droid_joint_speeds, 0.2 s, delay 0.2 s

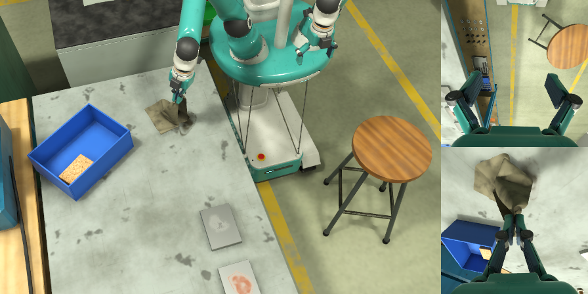R joints 30 6 97 -31 67 27, 354 -512 1019, -6 -19 -98, 72 67 -17, 3. L joints -45 39 56 -14 99 44, 434 -63 1151, 0 0 -100, 0 100 0, 96. Torso joints 505. Camera 1357 -680 2222, -53 17 -83, 30 96 1

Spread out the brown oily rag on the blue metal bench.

[-0.10, 0.04, -0.12, -0.07, 0.16, 0.11, 0.97, 0.00, 0.00, 0.00, 0.00, 0.00, 0.00, 0.00, 0.000]
